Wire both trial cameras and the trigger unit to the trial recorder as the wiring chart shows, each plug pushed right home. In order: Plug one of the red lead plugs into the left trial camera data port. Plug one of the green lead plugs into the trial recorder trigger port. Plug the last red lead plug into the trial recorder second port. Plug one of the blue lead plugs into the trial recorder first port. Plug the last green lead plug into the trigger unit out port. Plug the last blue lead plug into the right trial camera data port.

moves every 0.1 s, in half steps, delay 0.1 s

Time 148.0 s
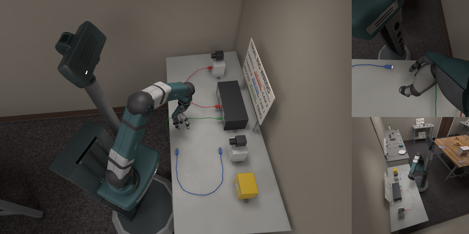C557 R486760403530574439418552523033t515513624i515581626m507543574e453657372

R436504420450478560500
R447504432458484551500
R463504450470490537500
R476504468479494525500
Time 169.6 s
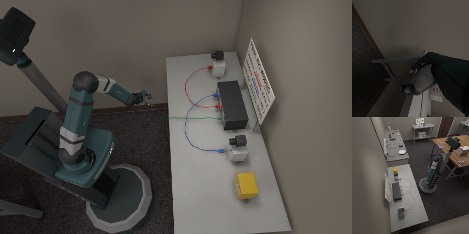C557 R435787470553585504494499600028t515517624i515576625m506544574e392662405

R501612437501512504500
R512614442502514503500
R519616446504514502500
R525616449504514502500
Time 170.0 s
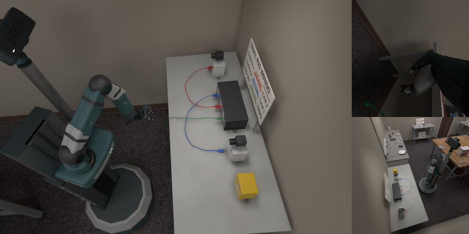C557 R434810457549587500503499600028t515517624i515576625m506544574e401677413

R529616451503514500500
R537614455502514499500
R546608461500512497500
R553590471499510496500
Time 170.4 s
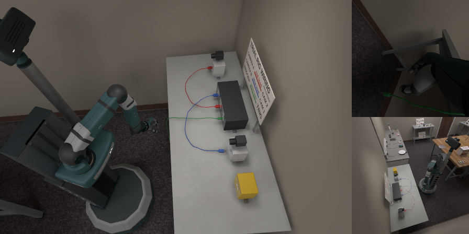C557 R440834447549587497513497599028t515517624i515576625m506544574e413699417

R555570479498506494500
R546546488496504495500
R532528493
R516510498499500498500
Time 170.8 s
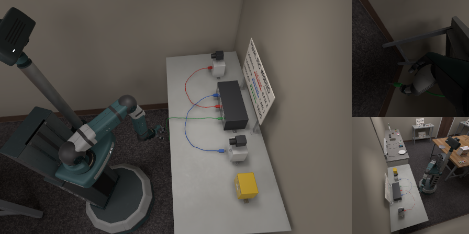C557 R451850442551586493518498598028t515517624i515576625m506544574e420715415

hold
R500500500
hold
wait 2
R509512496499500498500t500503500i500496500
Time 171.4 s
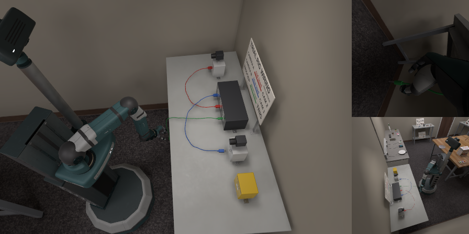C557 R453851442552585492518498598028t515517624i515576625m506544574e421717414

R518526494499502498500
R524538495t500504500i500496500
R524538495500502497500t500504500i500496500
R521530495500502497500t500502500i500498500
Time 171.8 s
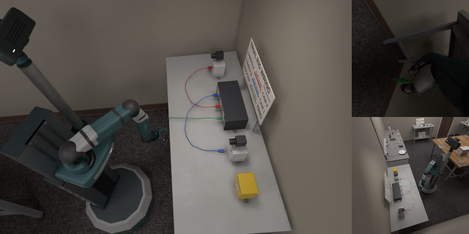C557 R456857441553585491520499598023t515520624i516572625m506544574e422722413

R515520496t501513497i501487497m500500498
R507510500t500505499i500495499m500499500
Rt501513497i501488497m500500498
R499500498500500500500t499495502i499506502m500500502
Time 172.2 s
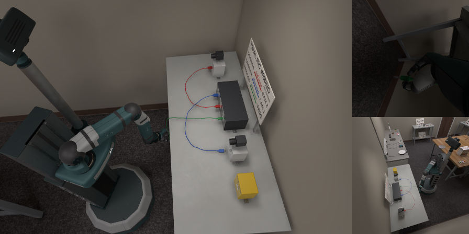C557 R459861441553584490521498598010t516529623i516564624m506543573e423727412

R499500498
Rt499492502m500500502
hold
hold
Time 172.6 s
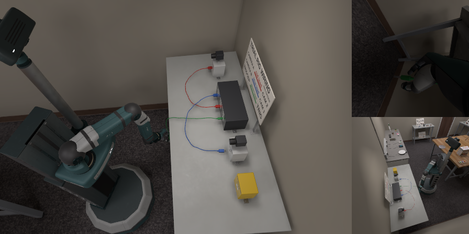C557 R459861441553584490521498598017t515524625i515569626m506543574e423727412

hold
hold
hold
hold
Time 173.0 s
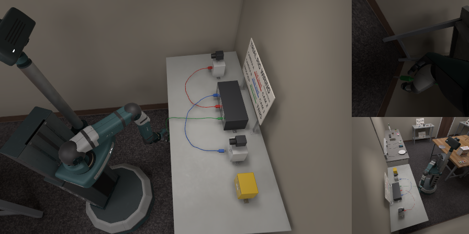C557 R459861441553584490521498598017t515524625i515569626m506543574e423727412

hold
hold
hold
R498500501t500507500i500494500
R497500500
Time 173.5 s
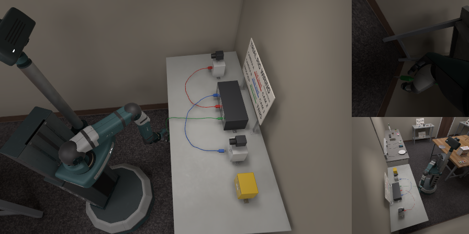C557 R459861441553584490521498598017t515524625i515569626m506543574e423727412

R497500500t500507500i500494500
Rt500505500i500494500
Rt500505500i500494500
Rt500505500i501493500
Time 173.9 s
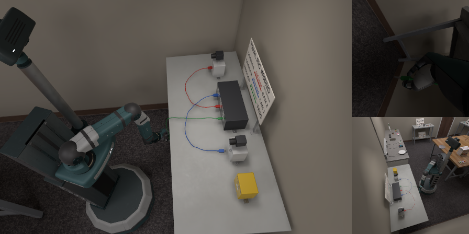C557 R459861441553584490520498598006t515531625i515562626m506543574e423727412

hold
Rt501505498i501494498m500500499
Rt501509496i501490496m500500497
Rt501513495i502488495
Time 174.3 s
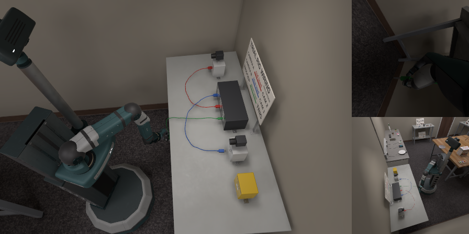C557 R459861441553584490520498598002t515533625i516559626m506543574e423727412

Rm500500497
Rm500500497
Ri502488496m500500497
Rm500500497
